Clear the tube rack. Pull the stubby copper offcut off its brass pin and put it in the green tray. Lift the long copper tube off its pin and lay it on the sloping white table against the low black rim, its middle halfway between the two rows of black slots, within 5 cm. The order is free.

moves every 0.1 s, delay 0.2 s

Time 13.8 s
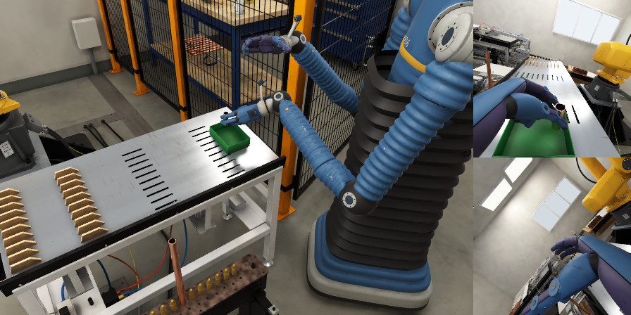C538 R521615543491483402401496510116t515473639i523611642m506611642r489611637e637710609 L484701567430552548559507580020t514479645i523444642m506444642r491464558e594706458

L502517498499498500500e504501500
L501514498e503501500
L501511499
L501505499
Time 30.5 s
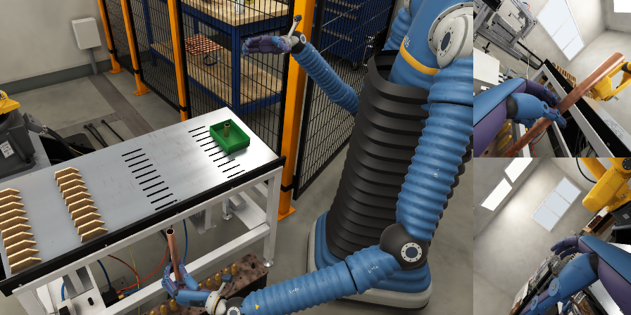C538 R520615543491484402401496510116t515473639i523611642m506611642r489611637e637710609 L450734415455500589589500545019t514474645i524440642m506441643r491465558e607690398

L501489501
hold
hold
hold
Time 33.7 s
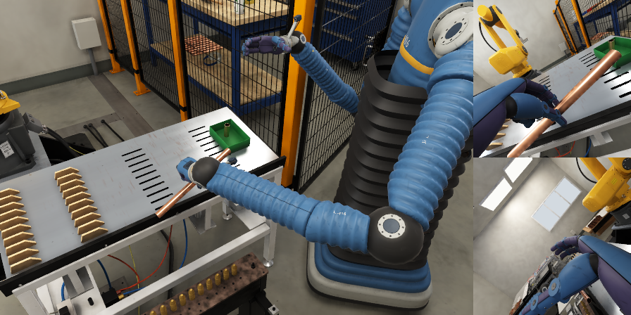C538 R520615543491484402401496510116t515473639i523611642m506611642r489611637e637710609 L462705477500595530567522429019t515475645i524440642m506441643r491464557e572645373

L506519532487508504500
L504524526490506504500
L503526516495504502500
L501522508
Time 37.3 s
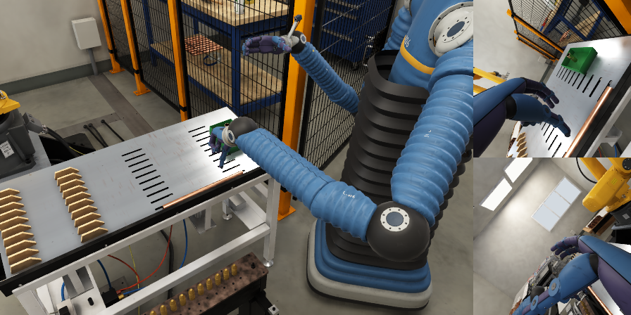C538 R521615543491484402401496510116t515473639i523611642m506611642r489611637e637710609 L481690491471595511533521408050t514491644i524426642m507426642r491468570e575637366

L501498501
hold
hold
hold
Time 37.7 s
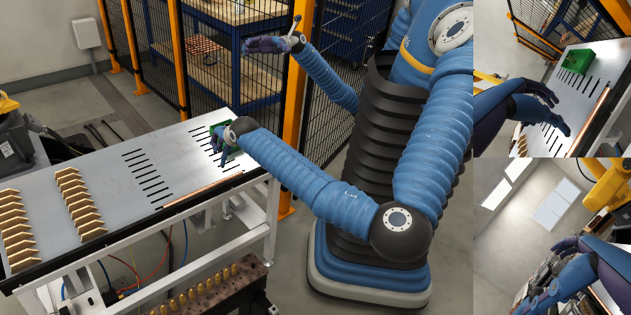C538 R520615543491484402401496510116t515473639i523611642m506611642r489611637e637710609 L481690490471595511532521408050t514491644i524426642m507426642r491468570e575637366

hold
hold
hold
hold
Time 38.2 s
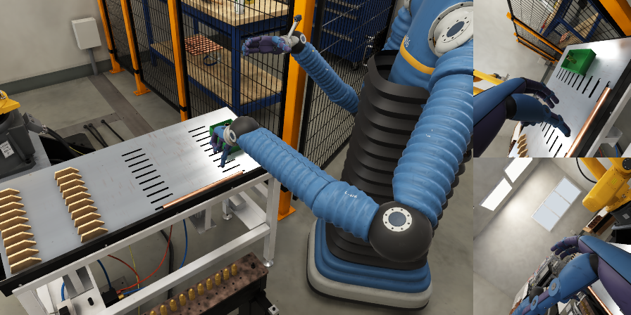C538 R520615543491484402401496510116t515473639i523611642m506611642r489611637e637710609 L481690490472595511532521408050t514491644i524426642m507426642r491468570e575637366

done
